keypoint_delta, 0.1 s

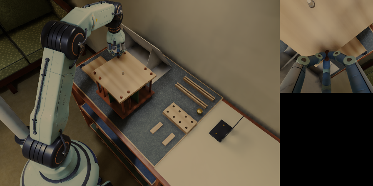R -114 790 786, 3 100 -3, -85 4 52, 7, tips 0 -10 148, 10 6 147, -10 6 147. Base. Camera 1876, 0 83 56, 100 0 0

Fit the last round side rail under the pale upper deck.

R500514499494500503506500497t500507496i485493492m513493492
